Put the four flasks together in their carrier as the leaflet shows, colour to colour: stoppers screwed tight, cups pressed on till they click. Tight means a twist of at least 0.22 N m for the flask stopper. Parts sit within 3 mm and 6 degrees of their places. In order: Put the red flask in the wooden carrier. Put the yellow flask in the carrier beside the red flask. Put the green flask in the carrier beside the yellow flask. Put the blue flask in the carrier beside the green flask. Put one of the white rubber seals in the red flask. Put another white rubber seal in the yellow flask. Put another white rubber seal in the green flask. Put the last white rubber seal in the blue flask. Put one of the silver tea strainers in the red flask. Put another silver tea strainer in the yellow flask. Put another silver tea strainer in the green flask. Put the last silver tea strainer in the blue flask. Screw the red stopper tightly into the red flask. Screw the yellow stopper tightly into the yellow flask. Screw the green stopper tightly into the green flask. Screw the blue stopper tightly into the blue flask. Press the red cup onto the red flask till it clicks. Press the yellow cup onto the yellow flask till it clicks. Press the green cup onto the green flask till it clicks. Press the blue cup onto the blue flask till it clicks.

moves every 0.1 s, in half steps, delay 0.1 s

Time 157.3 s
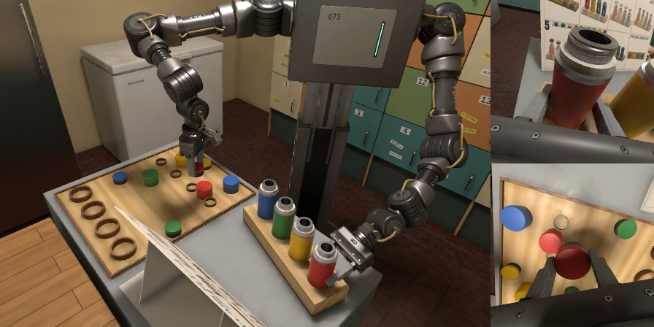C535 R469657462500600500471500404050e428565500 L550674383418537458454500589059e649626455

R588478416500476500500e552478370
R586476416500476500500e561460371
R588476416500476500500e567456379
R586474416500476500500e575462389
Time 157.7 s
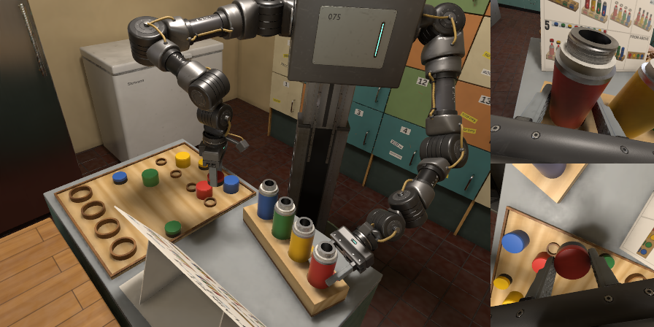C535 R485652445500600500487500401050e439559475 L550674383417537458454500589059e649626455

R588474416500476500500e578470401
R587474418500478500500e582478410
R587476418500478500500e585480418 Le502498496
R589476418500478498500e589468424
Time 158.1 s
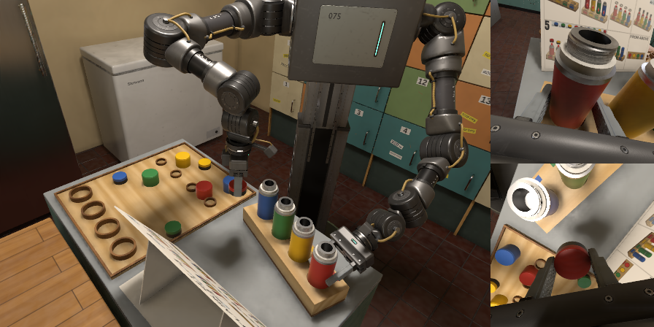C535 R502647429499600500502500400050e455554456 L550674383417537458454500589059e648625455

R589480418500478500500e597470428
R590478416498478500500e599476436
R591486418498480500500e602490444
R590488416498480498500e602490450
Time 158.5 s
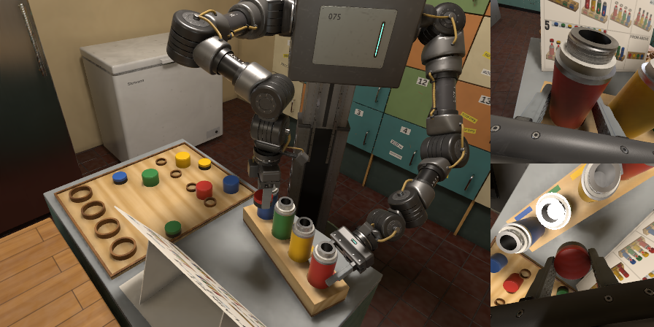C535 R520644413500600500517500401050e474549443 L550674383417537458454500589059e649626454

R591492418500480500500e612496453
R591494418498482500500e616500461
R591502420498484500500
R589504420498484500500
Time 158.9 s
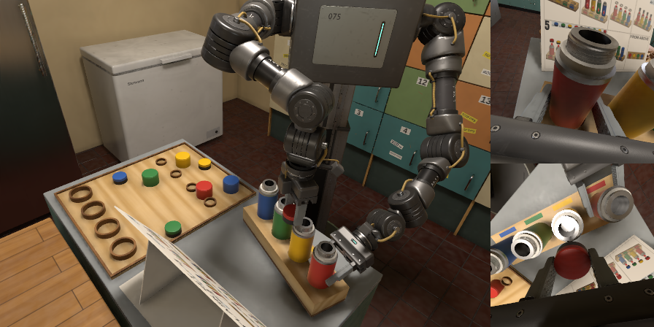C535 R537643397500600500529500404050e496549435 L550674383417537458454500589059e649626454

R579510429500486500500
R566514441498490500500
R546518458498494500500
R529518475498496500500
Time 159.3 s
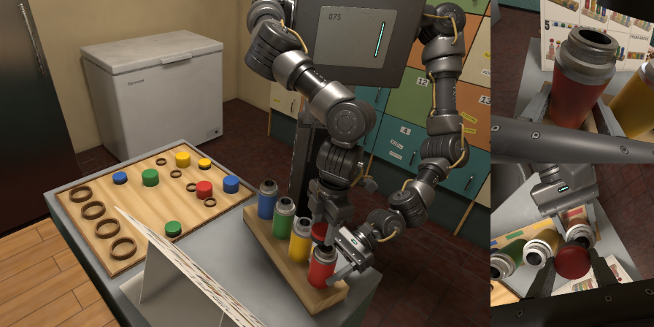C535 R551645385500600500536500407050e519553433 L550674383417537458455500589059e649626454

R511512487
hold
hold
hold
hold
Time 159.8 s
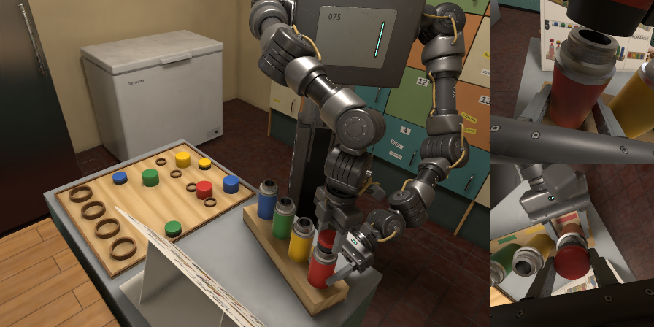C535 R552647384500600500537500407050e523554433 L550674383417537458455500589059e649626454

R500504500
R500506500
R500512500
R500514500
R500518500
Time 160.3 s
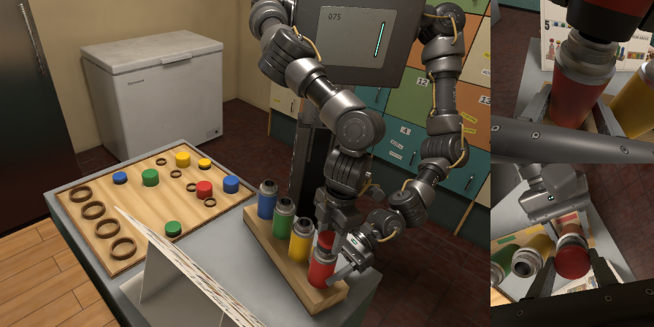C535 R552648384500600500537500407050e523556433 L550674383417537458454500589059e649626454

R500516500
R500510500
R500504500500508500500
R500504498500546500500
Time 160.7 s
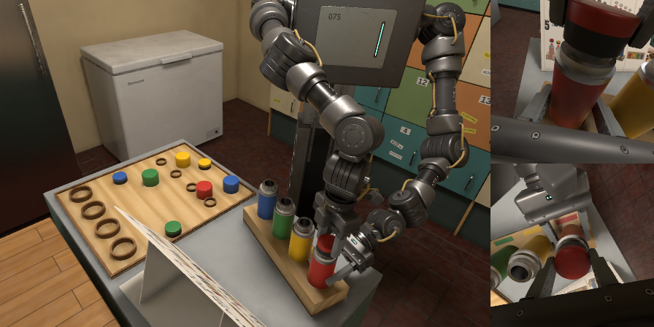C535 R552650384500600500537500407050e524557433 L550674383417537458454500589059e649626454

R500504498500588500500
R500504498500616500500
R500504498500624500500
R500504500500624500500e502512502
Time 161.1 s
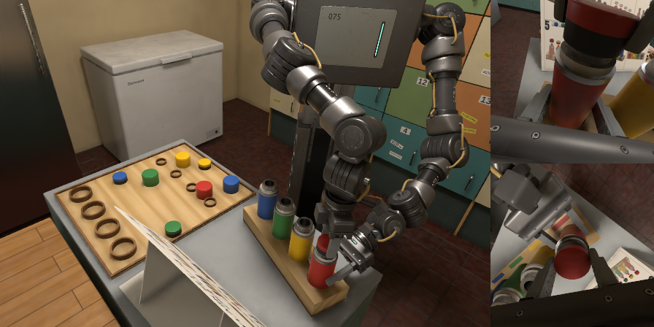C535 R552650383500600500480500402050e525561434 L550674383417537458454500589059e649626454

R500504500500624500500
R500504500500624500500e500500500
R498504500500624500500
R500504500500624500500e498498500
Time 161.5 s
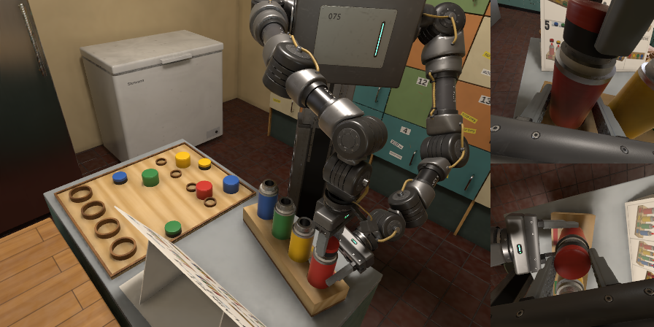C535 R552650383500600500414500448050e525562434 L550674383417537458455500589059e649626454

R498504500500626500500
R500504500500624500500e500500500
R500504500500624500500e500500500
R500504500500624500500e498498502
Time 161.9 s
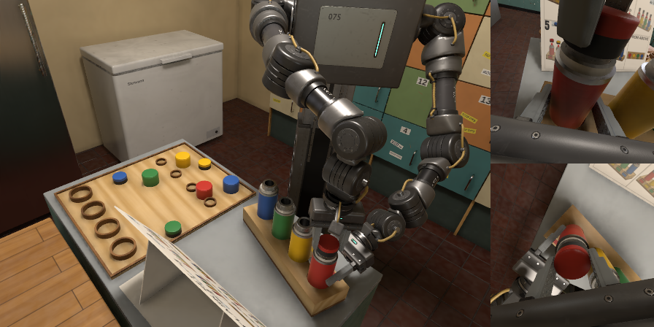C535 R552651383500600500404500528050e525562434 L550674383417537458455500589059e649626454

R500504500500624500500e498504502
R500504500500624500500e500504500
R500504500500626500500e498498500
R500504500500624500500
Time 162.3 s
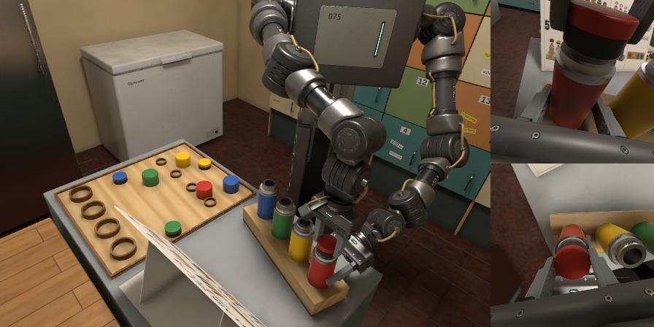C535 R552651383500600500456500590050e525562434 L550674383417537458454500589059e649626454

R500504500500624500500e498498500
R500504500500624500500
R500504500500624500500e498496500
R500504500500626500500
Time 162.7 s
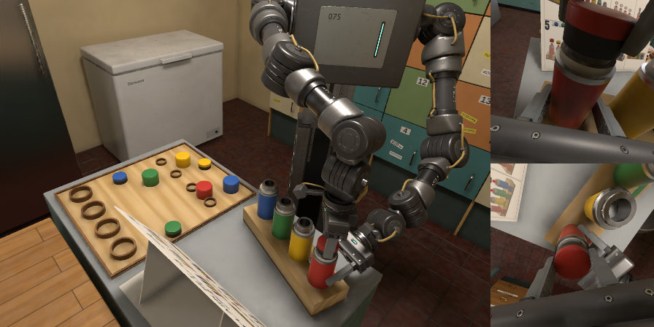C535 R552651383500600500536500593050e524562434 L550674383417537458454500589059e649626454

R500504500500626500500e500502500
R500504500500624500500e498500500
R500504500500624500500e498496500
R500504500500624500500
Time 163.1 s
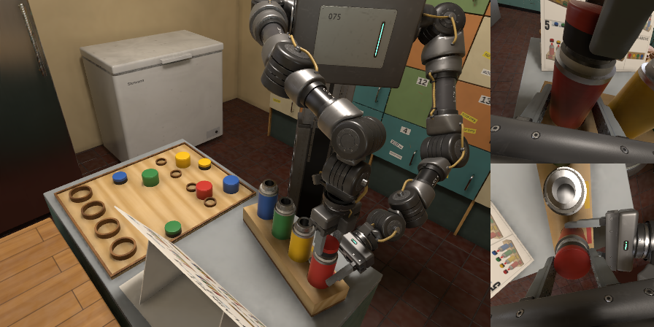C535 R552651384500600500593500537050e524561434 L550674383417538458454500589059e649626454

R500504500500618500500
R500504500500580500500
R500502500500536500500
hold
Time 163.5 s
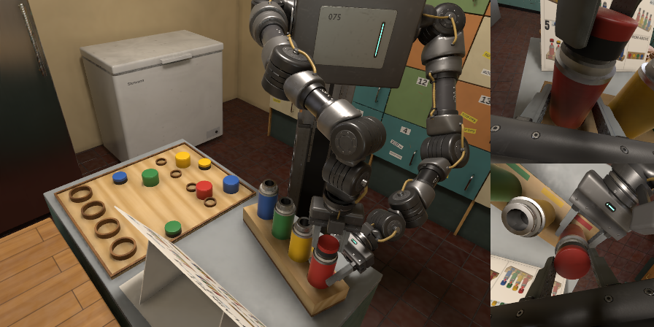C535 R552651384500600500596500473050e525564434 L550674383417537458454500589059e649626454

hold
R500502500500500500514
R500502500500500500511
hold
hold
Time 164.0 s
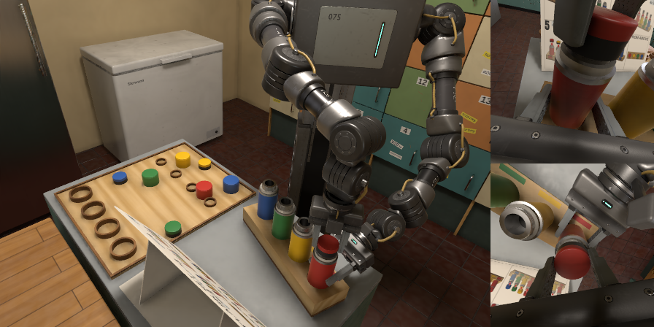C535 R552651384500600500596500472058e525564434 L550674383417537458454500589059e649626454

R500500500500492500500
R500500500500456500500
R500500500500416500500e498482500
R500500500500390500500
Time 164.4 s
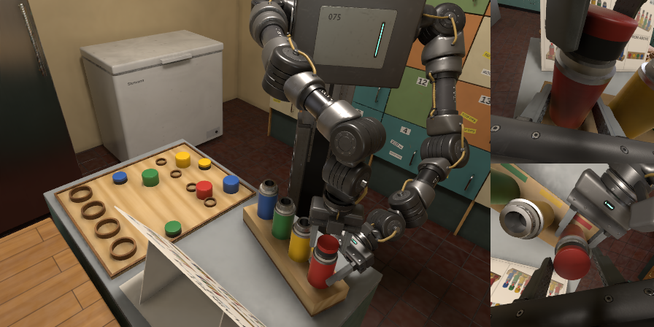C535 R552651384500600500599500489061e525563434 L550674383417537458455500589059e649626454

R500498500500382500500
R500500500500382500500
R500498500500384500500e500470498
R500500500500382500500
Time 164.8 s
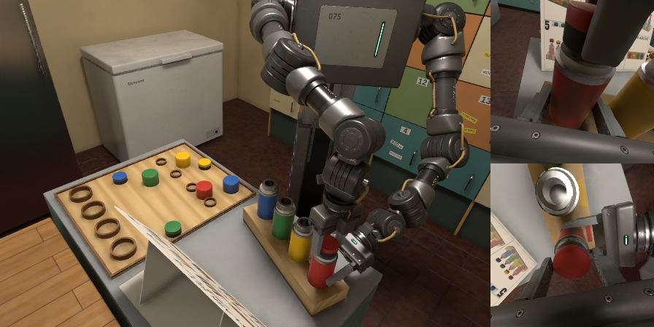C535 R552651384500600500579500562061e524558433 L550674383417537458455500589059e649626454

R500498500500382500500
R500500500500384500500e502490498
R500500502500382500500e498500498
R500500500500384500500
